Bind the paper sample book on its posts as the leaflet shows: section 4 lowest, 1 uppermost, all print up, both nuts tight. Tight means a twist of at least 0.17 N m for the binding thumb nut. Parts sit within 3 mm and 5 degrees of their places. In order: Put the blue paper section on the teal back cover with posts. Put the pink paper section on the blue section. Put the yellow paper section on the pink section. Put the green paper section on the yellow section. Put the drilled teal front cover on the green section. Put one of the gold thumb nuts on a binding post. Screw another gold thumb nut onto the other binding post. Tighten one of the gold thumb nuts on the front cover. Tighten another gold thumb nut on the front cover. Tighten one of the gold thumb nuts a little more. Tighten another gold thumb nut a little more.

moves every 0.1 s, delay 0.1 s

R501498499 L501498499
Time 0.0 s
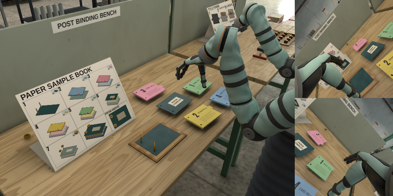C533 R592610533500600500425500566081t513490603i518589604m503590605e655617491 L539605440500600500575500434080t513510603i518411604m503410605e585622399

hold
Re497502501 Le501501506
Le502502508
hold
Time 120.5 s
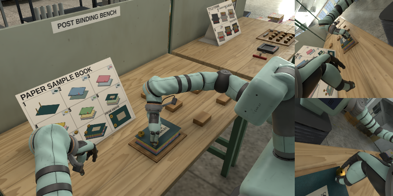C533 R508662423500600500489500401013t512521605i513558605m505536562e577620467 L456646379500600500456500410028t512489605i513433605m505463562e474622296

R502499500500520500500t500499500
R502499500500534500500t500501500i500499500
R501499500500547501500t501507499i501496499
R501498501500553501500t501511498i501492498m500500498e523467508
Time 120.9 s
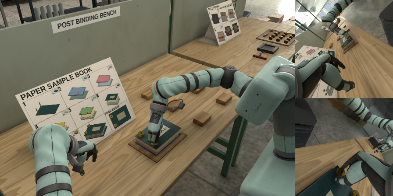C533 R508662423501600501449501414012t512521605i513556605m505536562e583618471 L456646379500600500456500410028t512489605i513433605m505463562e474622296

R502498500499554501500t501512497i501490497m500500497
R502498499500553501500
R502498499500552501500t502511497i501489497m500500497
R501498500500552501500
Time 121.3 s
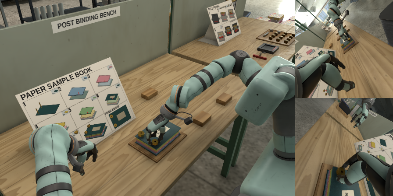C533 R508662423501600500403501478009t511524604i513555605m505536559e590601470 L456645379500600500456500410028t512489605i513433605m505463562e474622296

R501497500500554501500m500500497
R501497500501555501500
R501498500501555500500
R501498500501554500500m500500498
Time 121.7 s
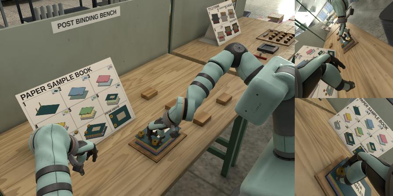C533 R508662423500600499417501556009t512524604i513555605m505536556e581588459 L456646379500600500456500410028t512489605i513433605m505463562e474622296

R501498500502554500500
R501498500502555500500
R501497500501552500500t503511497m500501498
R501497500501534500500
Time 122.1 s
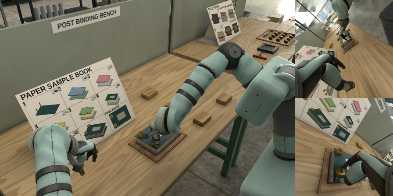C533 R508662423499600499485501599009t512524604i513554605m505536554e568580437 L456646379500600500456500410028t512489605i513433605m505463562e474622296

hold
hold
hold
Rt501509498i501492498
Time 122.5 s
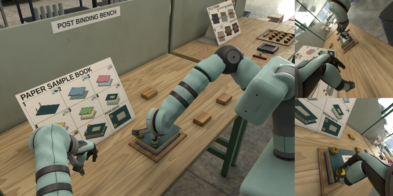C533 R508662423500600500505500600010t513524604i513554605m505537553e564579429 L456646379500600500456500410028t512489605i513433605m505463562e474622297

R502498500500498500500t500504499i500497499
R502498500500492500500t500499500i500501500
R502498500500484500500i500501500
R502498500500468500500t500498500i500501500
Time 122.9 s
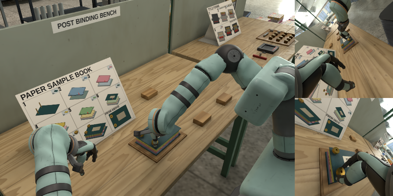C533 R508662423500600500499500600011t512523605i512556605m505537553e565579430 L456646379500600500456500410028t512489605i513433605m505463562e474622296

R501498501500454500500t499498500i500502500
R501499501500448500500t499495500i500504500m500500501
R501499500499447500500t500496500i501504500m500499505
R501499499499447500500i500503500m500500505
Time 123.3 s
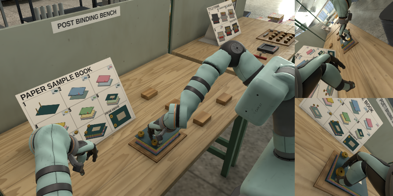C533 R508662423500600500433500574017t512519605i512559605m505537553e573582446 L456645379500600500456500410028t512489605i513433605m505463562e474622296

R502499500500447500500i500501500m500500505
R502499500499446501500m500500505e529528537
R502499500499446501500
R501498500499448500500
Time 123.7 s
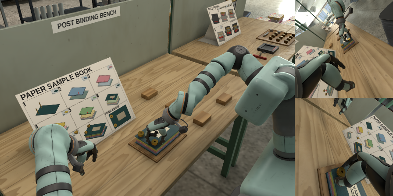C533 R508662423501600501400501501019t512517605i513561605m505537560e586594465 L456645379500600500456500410028t512489605i513433605m505463562e474622296

R500498501499449500500m500500502
R500498501499448500500m500500501
R501499500499447500500
R501499499498446500500
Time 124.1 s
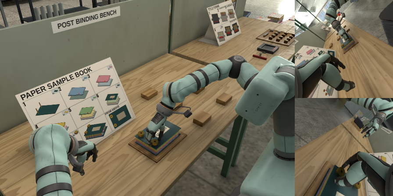C533 R508662424501600502429502430019t512517605i513561605m505536562e589607472 L456646379500600500456500410028t512489605i513433605m505463562e474622296

R502499499498448499500
R502498498498461500500
R501498498499478500500
R502499499500490500500
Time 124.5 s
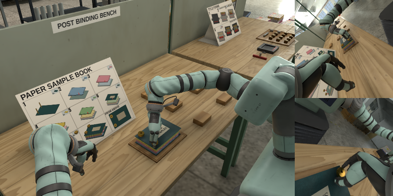C533 R508662423499600500487500401019t512517605i513561605m505536562e579619468 L456646379500600500456500410028t512489605i513433605m505463562e474622296

hold
hold
R501498500
hold
hold
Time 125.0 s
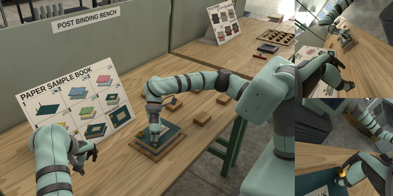C533 R508662423499600500492500400019t512517605i513561605m505536562e577620467 L456646379500600500456500410028t512489605i513433605m505463562e474622296

hold
Rt500506500i500495500
R501498500500501500500
R500498500500503500500i500495500e499506499
R501499500500506500500t500505500i500494500e501508501
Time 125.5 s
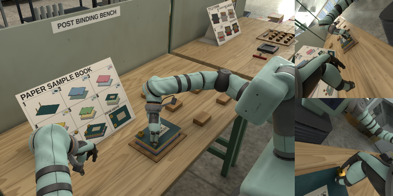C533 R508662423500600500492500400014t513521605i513558605m505536562e577619467 L456646379500600500456500410028t512489605i513433605m505463562e474622296

R502499499500512500500t500500499i500495500
R502498499500520500500t500501499i500498499
R501499500500534500500t501506498i501495498m500500499
R501499501500548500500t502512497i501492497m500500497
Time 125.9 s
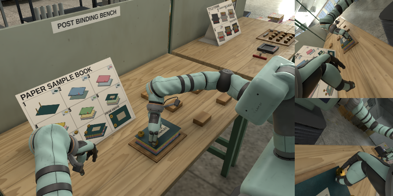C533 R508662423500600500473500404012t512521604i513555606m505536562e580620469 L456646379500600500456500410028t512489605i513433605m505463562e474622296

R502498501500553501500t502513497i501490497
R502498500500553501500m500500497
R502498500500553501500t502510498m500500497
R501498499500552501500i502489497
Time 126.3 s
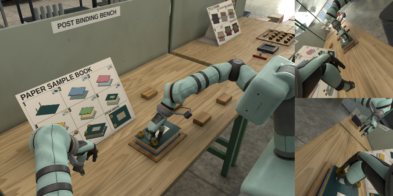C533 R508662423501600501413501450010t512523604i513555605m505537559e590608472 L456645379500600500456500410028t512489605i513433605m505463562e474622296

R501498499500552501500m500500497
R501498500500553501500
R501498500500555501500e469471463
R501498499501555500500m500500498
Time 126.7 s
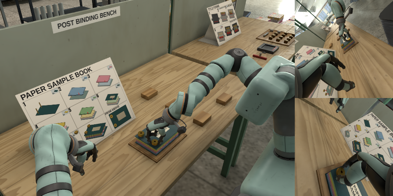C533 R508662423500600499404501528010t512523604i513554605m506537556e584596465 L456646379500600500456500410028t512489605i513433605m505463562e474622296

R501498499501554499500e467469445
R501498500502554500500
R502498500502555500500t503510497m500501499
R502498500501552499500
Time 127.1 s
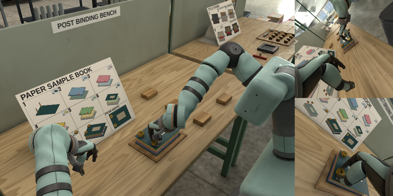C533 R508662423500600499456501590010t511523604i513554605m506537554e571582443 L456645379500600500456500410028t512489605i513433605m505463562e474622296

R501498500501533500500
R501498499501512500500
hold
hold
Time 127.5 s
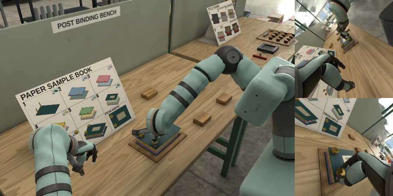C533 R508662423500600500505500600010t512523604i513555605m506538553e564580429 L456646379500600500456500410028t512489605i513433605m505463562e474622297

R501498500t502508498i501492498
R501498500500498500500t500503499i500497499
R501498500500492500500t500499500i500501500
R501498500500484500500t500499500i500501500
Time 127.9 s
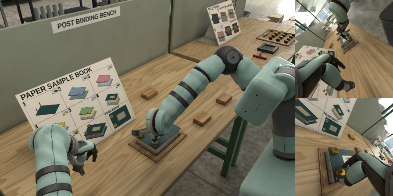C533 R508662423500600500505500600010t512523604i513555605m506538553e564580429 L456646379500600500456500410028t512489605i513433605m505463562e474622296

R502498500500468500500t500498500i500501500
R502498500500454500500t500498500i500502500
R502499500500448500500t500496500i501503500
R501499500499447500500t500497500i501503500
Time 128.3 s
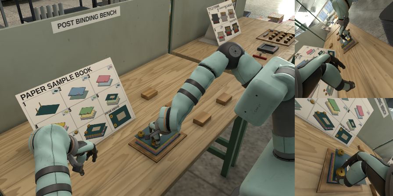C533 R508662423500600500458500591014t512521604i513558605m506538553e570581441 L456646379500600501456500410028t512489605i513433605m505463562e474622296

R501499500499447500500i500502500m500500501
R501499501499447501500m500499504
R502499501499447501500m500500505
R502499500499446500500m500500505
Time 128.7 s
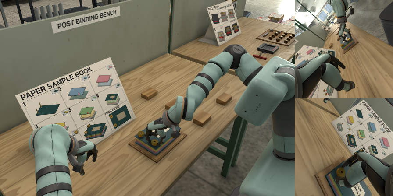C533 R507662423501600500405501532018t512518604i513560605m506537555e583593463 L456646379500600500456500410028t512489605i513433605m505463562e474622296

R501499500499447500500i500501500m500500505
R500499501499449501500
R500499501499449501500m500500503
R501499500499448500500
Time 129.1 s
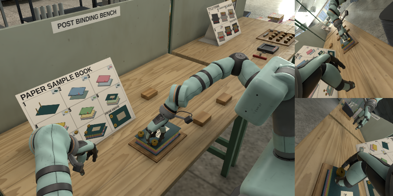C533 R508662423500600502412501453018t512518604i513561605m506537561e590605472 L456645379500600500456500410028t512489605i513433605m505463562e474622296

R502499499499446499500
R502498498498448499500
R501498498498461499500
R501499499499478500500
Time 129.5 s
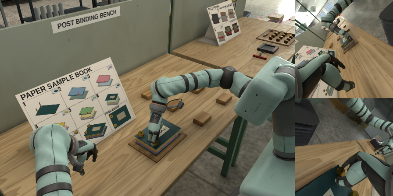C533 R508662423499600501472501404018t512518604i513561605m506537562e581619469 L456646379500600500456500410028t512489605i513433605m505463562e474622296

R502499499500490500500
hold
hold
hold
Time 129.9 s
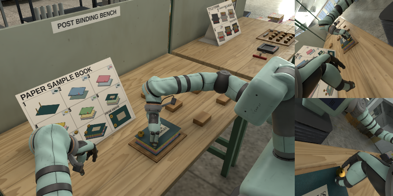C533 R508662423499600500493500400018t512518604i513561605m506537562e577621467 L456645379500600500456500410028t512489605i513433605m505463562e474622296

hold
Rt501504501i500495500
R502498500500501500500
R502498500500504500500t500504500i499495500
R501498500500506500500t500505500i500495500e502497501
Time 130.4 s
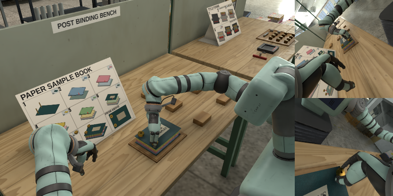C533 R508662423500600500491500400014t513521605i513557605m506537562e577621467 L456646379500600500456500410028t512489605i513433605m505463562e474622296

R501498500500512500500t500501500i500495500
R502499499500520500500t500502499i500498499
R502499500500534500500t501507498i501494498m500500499
R501499501500547500500t502512497i501491497m500500497
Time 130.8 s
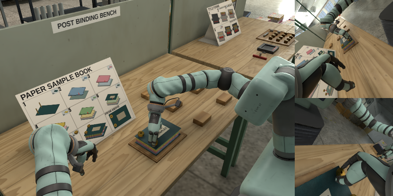C533 R508662423500600501466501406013t512521605i513555605m506537562e581619469 L456646379500600500456500410028t512489605i513433605m505463562e474622296

R501499501500553501500t502512497i501490497e522467507
R502498500500554501500m500500497
R502498500500553501500m500500497
R501498500500552501500i502489497
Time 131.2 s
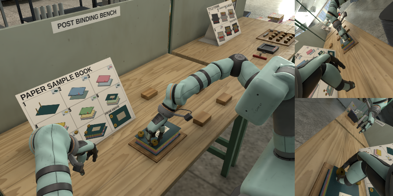C533 R508662423501600501409501459010t512523604i513555605m506537559e589605471 L456645379500600500456500410028t512489605i513433605m505463562e474622296

R501498500500553501500m500500497
R501498500500554501500
R501498500501554501500
R501498500501554500500m500500498
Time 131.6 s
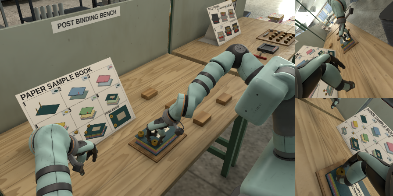C533 R508662423500600499408501538010t512523604i513555605m506537556e584591462 L456646379500600500456500410028t512489605i513433605m505463562e474622296

R501498500501555500500e468475447
R502498500502555500500
R502498500502555499500t502510498m500501498
R501498500501552499500
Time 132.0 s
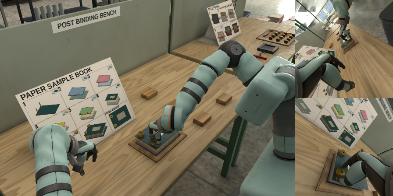C533 R508662423500600499466501594010t512523604i513555605m506537554e571580441 L456646379500600500456500410028t512489605i513433605m505463562e474622296

R501498499501533500500
R502498499501512500500
hold
hold
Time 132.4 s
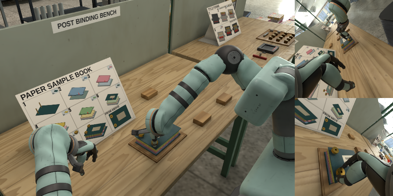C533 R508662423500600500506500600011t513523604i513555605m506538553e564579428 L456646379500600500456500410028t512489605i513433605m505463562e474622297

Rt502508498i501492498
R501498500500498500500t500503499i500497499
R501498500500492500500t500499500i500501500
R502498500500483500500t500499500i500501500
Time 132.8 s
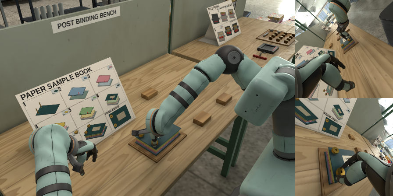C533 R508662423500600500503500600012t513522604i513555605m506538553e564579428 L456646379500600500456500410028t512489605i513433605m505463562e474622296

R502498501500468500500t500498500i501501500
R501499500500454500500t500497500i501502500
R501499500500448500500t500496500i500504500
R501499500499446500500
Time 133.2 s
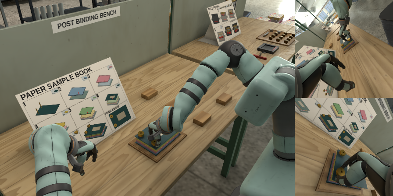C533 R508662423501600501450500586016t513520604i514558605m506538553e570579439 L456645379500600501456500410028t512489605i513433605m505463562e474622296

R501499500499447500500m500499502
R502499500499447501500m500500505
R502499500499446501500m500500505
R501498501499446500500m500500505
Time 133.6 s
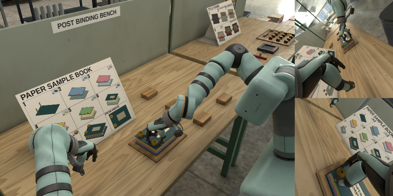C533 R508662423501600501405501532019t513518604i513560605m506538555e582590461 L456646379500600500456500410028t512489605i513433605m505463562e474622296

R501498501499448500500m499499504e516533523
R501499501499449501500m499499504e506544518
R501500501499448500500
R501499500498447500500
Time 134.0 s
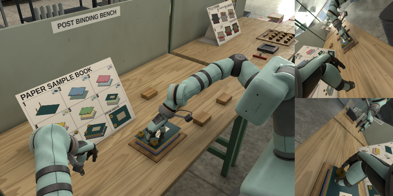C533 R508662423500600502416501445018t513518604i513561605m505537561e590605472 L456645379500600500456500410028t512489605i513433605m505463562e474622296

R501499499498446500500
R501499499499448499500
R501498498499461499500
R501498498499477500500
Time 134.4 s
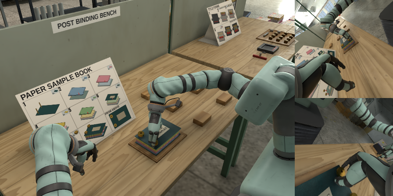C533 R508662423500600501479501402019t513518604i513561605m505537562e581619469 L456646379500600500456500410028t512489605i513433605m505463562e474622296

R502498499500490500500
hold
R502499500
hold
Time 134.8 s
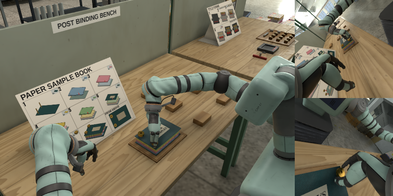C533 R508662423500600500493500400019t513518604i513561605m505537562e577621466 L456645379500600500456500410028t512489605i513433605m505463562e474622296

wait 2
Rt500505500i500495500
R501499500500501500500
R501499500500503500500t500505500i500495500
R502498500500506500500t500504500i500495500
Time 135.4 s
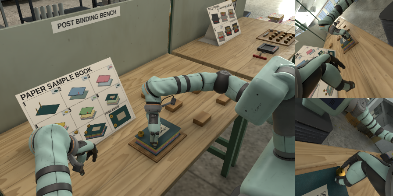C533 R508662423500600500492500400014t513521604i513558605m505537562e577621466 L456646379500600500456500410028t512489605i513433605m505463562e474622296

R502498500500512500500t500499500i500495500
R502499500500520500500t501502499i500497499e511495508
R501499500500534500500t501507498i500494498m500500499
R501499501500548501500t502512497i501491497m501500497
